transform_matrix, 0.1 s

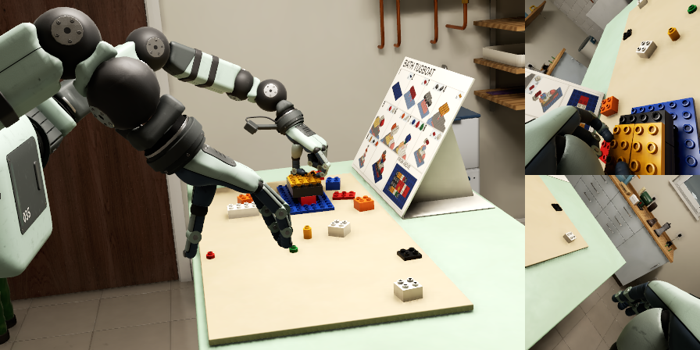R 460 -374 214, 0 0 -100, 98 21 0, 81, tips 13 -10 103, 18 89 104, 3 89 105, -11 90 102. L 598 374 62, 2 -2 -100, -79 62 -3, 17, tips 14 -19 89, 15 -59 91, 6 -37 53, -8 -36 48. Base. Camera 496 -1109 490, 0 96 -27, 100 -2 -8
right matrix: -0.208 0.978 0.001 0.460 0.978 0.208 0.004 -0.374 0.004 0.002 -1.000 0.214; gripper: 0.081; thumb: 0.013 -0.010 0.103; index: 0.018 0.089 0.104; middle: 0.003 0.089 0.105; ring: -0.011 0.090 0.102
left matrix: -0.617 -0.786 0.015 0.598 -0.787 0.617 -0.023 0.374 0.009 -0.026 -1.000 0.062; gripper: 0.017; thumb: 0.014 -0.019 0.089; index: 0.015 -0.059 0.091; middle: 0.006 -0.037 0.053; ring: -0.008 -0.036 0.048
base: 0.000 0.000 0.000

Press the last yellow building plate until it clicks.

right matrix: -0.208 0.978 -0.002 0.464 0.978 0.208 0.002 -0.371 0.003 -0.002 -1.000 0.213
left matrix: -0.615 -0.789 -0.001 0.595 -0.788 0.615 -0.038 0.377 0.030 -0.022 -0.999 0.059; gripper: 0.002; thumb: 0.014 -0.022 0.089; index: 0.015 -0.055 0.091; ring: -0.008 -0.036 0.047
